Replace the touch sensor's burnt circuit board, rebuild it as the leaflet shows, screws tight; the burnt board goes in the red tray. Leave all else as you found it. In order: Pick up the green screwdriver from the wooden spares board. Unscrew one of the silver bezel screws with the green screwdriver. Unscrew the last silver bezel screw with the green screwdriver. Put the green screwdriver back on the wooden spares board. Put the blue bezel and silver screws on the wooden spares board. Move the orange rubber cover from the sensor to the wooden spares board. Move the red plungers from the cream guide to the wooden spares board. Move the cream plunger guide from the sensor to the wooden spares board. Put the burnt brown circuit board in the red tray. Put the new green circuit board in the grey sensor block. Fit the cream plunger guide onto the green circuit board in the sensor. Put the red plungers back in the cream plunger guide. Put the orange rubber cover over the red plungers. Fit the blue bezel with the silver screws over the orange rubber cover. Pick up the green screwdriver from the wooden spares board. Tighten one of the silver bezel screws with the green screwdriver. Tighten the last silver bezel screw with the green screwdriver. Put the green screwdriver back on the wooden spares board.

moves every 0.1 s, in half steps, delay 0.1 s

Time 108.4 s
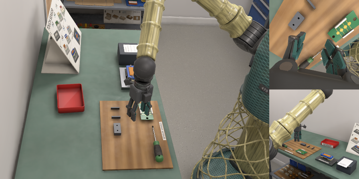C539 R523740503500600500582500557056e543619604

R500498504 B500500464
R500498506 B500500451
R500498506 B500500440
B500500433
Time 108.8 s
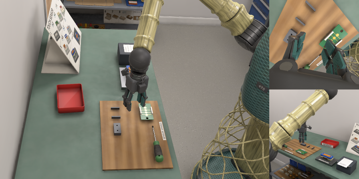C539 R517740526500600500589500546056e551619627

B500500429
B500500429
B500500432
B500500439
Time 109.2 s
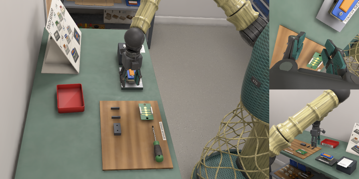C539 R513740566500600500596500526056e568619658

B500500449
B500500462
R500500496 B500500476
R500500494
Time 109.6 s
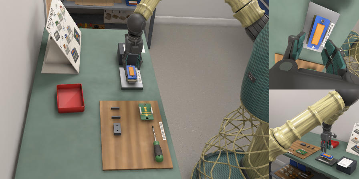C539 R515740591500600500599500513056e579619671

R498500494
hold
hold
R502500500
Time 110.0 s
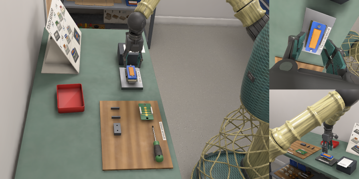C539 R515740593500600500599500512056e580619673

hold
hold
hold
hold
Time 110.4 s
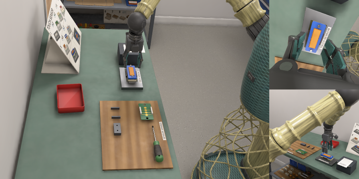C539 R515740593500600500599500512056e580619672

R500508500
R502518500
R502530498
R502536498
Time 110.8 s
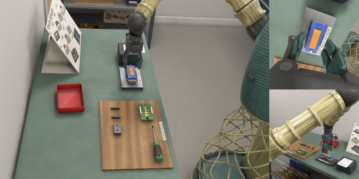C539 R516743593500600500599500512056e579620671

R502536500
R502530500
R502522500
R500514498
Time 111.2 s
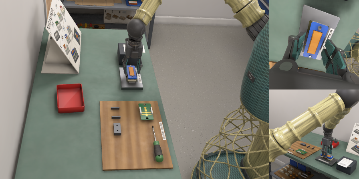C539 R516750593500600500599500512056e576622670

R500506498
hold
R500498500500500500478
hold
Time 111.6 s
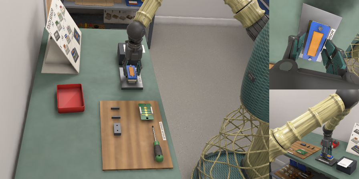C539 R516751593500600500599500512056e576622669

hold
hold
hold
R502496500e502504506
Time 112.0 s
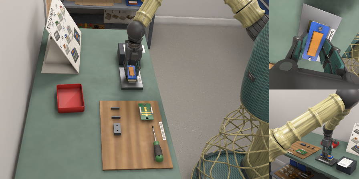C539 R516751593500600500599500512043e576622669

R502492500
R500490500
R500490498
hold
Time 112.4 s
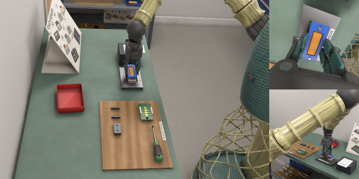C539 R516750593500600500599500512043e576622670

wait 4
R500500500
hold
hold
hold
R502494500
R500488498
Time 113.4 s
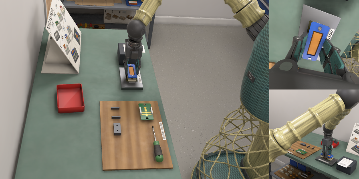C539 R516749593500600500599500512043e577622671

R499476490
R496468478
R487474449
R481486423e468498440
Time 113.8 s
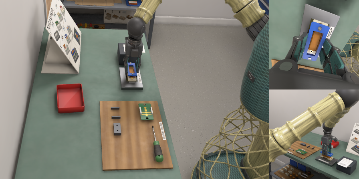C539 R515745591500600500599500512043e577620669

R475498402e457504423
R471506392e454510411
R474510390e456514409
R475510392e462516411
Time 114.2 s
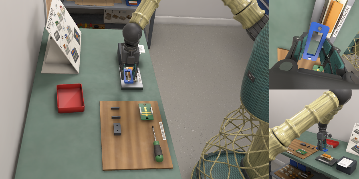C539 R510744568501600501599499512043e567621648

R473508392e464518409
R472510390e466524407
R472512390500502502500e468526408
R473512392e472530410
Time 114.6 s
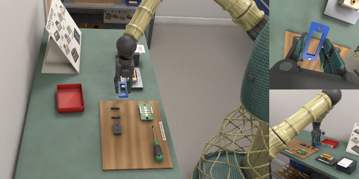C539 R504747544501600501599499512043e559626627

R478518410
R484528437
R490526465
R497520488
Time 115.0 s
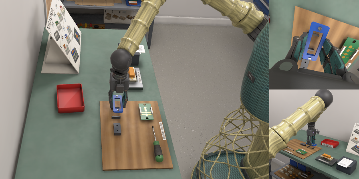C539 R501751527501600501599499511043e556631614

R498510498
R500504500
hold
hold
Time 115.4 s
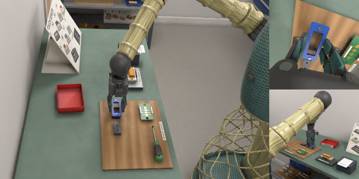C539 R500754525500600500599500511043e555633612

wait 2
R500506500
R500512500
R500516498
R498516498
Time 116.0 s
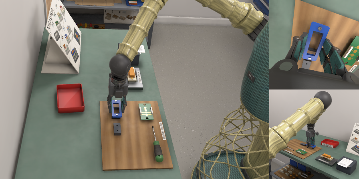C539 R500756525500600500599500511043e554634612

R500512500
R500508500
hold
R500502500500500500515
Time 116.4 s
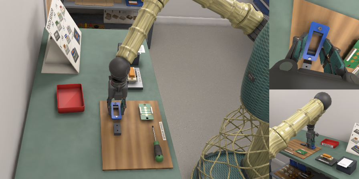C539 R500758525500600500599500511043e554635611

R500500500
hold
hold
R502496500
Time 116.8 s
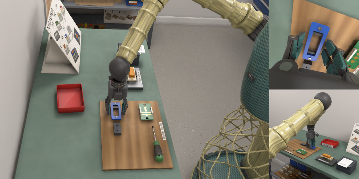C539 R500758525500600500599500511058e554636611

R502484502
R502468506500500500480
R508456529e513474539
R516452555
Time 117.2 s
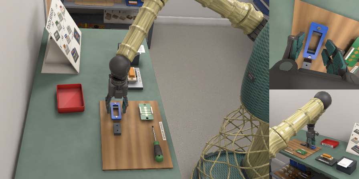C539 R500754526500600500599500511052e556632615

R520462586
R525476602
R528484610e531474602
R530486614
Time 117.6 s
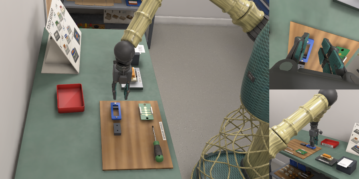C539 R505746546500600500599500511038e562624634

R530486618500498498500
R530484616
R530484616e547488603
R530486612e549494602
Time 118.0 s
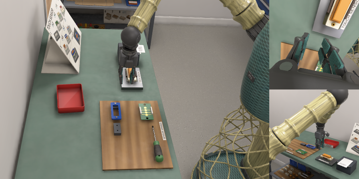C539 R511743572500600499599500512038e571620657

R525494600e544498585
R521504578
R513510545
R505512520
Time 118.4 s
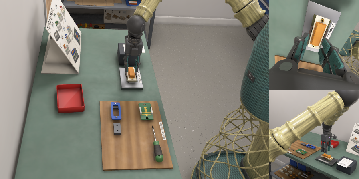C539 R515742590500600499599500512038e578620670

R502510506
hold
hold
hold
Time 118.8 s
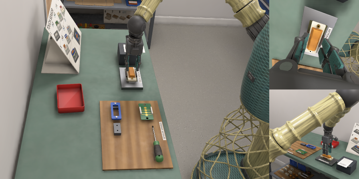C539 R516744593500600500599500512038e579620672

R500506498
R500516498
R500522498
R500524500
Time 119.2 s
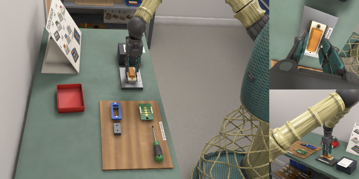C539 R516747593500600500599500512038e577621671

R500520500
R500514500
hold
R502502498500500500482
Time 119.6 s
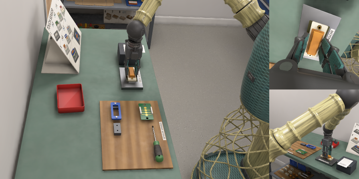C539 R516751593500600500599500512038e576622670

hold
hold
R500498500
hold
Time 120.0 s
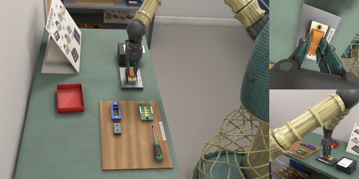C539 R516751593501600500599500512023e576622670

R500494500500500500496
R500486498e506498506
R501474486e506492500
R500466468e501486486
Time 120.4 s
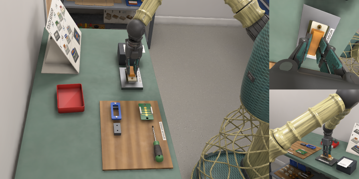C539 R516749593500600500599500512024e576622670

R500474436e485484457
R500488406e471488430
R500500386e464492411
R500504380e462498405
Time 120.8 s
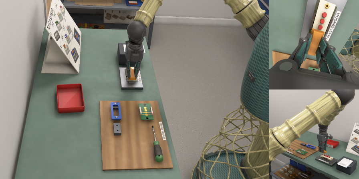C539 R516744573501600500599499512024e571619656

R502506380e463502403
R500506380e467506403
R500508378e471510402
R500508378498502502500e475512402
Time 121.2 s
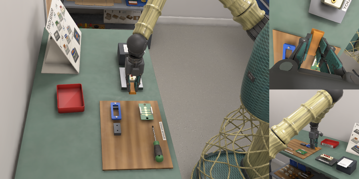C539 R517746547501600501599499512024e564620633

R502508380e477514402
R500508384e480518406
R501520402e482524417
R501530428e484528437
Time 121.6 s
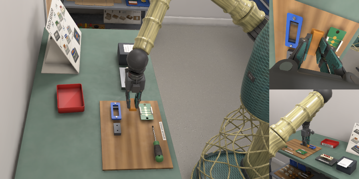C539 R518749522501600500599499511024e560624613

R499530462
R499524488
R500514500
R500506500
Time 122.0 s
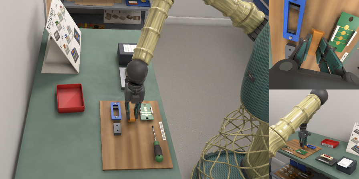C539 R518754517500600500599500511024e558628607

hold
hold
hold
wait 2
R500506500
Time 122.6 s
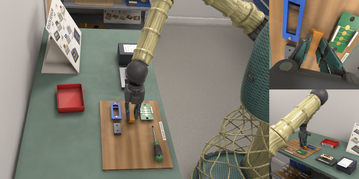C539 R518755517500600500599500511024e558628607

R500512502502498500500
R500520502
R500522500500498500500
R500516500
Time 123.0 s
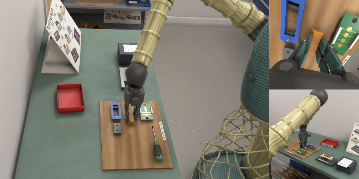C539 R517759517500600500599500513024e557630606

R500510502
hold
R502502500500500500514
hold
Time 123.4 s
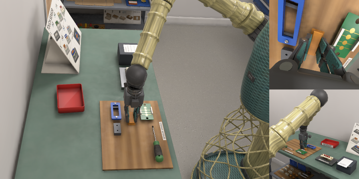C539 R517760517500600500599500513024e557630606

hold
hold
R500496498
R500482500
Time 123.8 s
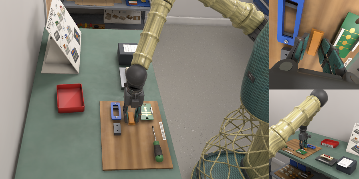C539 R517760517500600500599500513038e557630606

R500468504
R500454522e512476535
R501448544500500500490e514470553
R499458572e517470571
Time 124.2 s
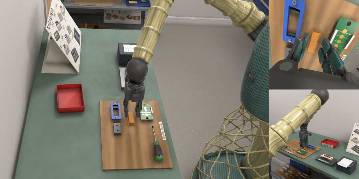C539 R517751522500600500599500513038e559625613

R502476594e518476583
R501486608e520482592
R500488614e524484594
R500488614e526488594
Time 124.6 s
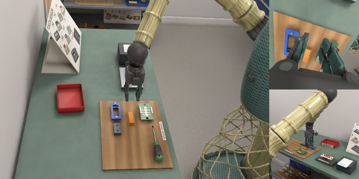C539 R517746545500600499599500513027e564620633

R500488614e530490594
R500488614e532494592
R500488614e536496593
R500490614e538500591
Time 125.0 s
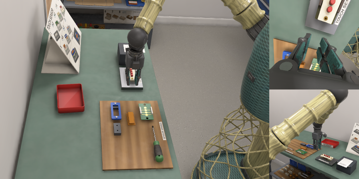C539 R516744570500600499599500513028e571618654

R498490610e540502587
R500498592e531506568
R499506568502502500500e523508550
R499512538e508508525
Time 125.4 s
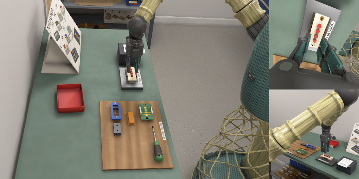C539 R516743589500600499599500512028e577619668

R499512514e500506506
R500508502e498502498
Re498500496
hold
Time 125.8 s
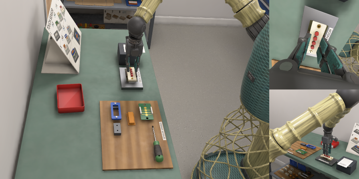C539 R516745593500600500599500512028e578621672

hold
R500500500
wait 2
R500506498
R500514498
R500522498
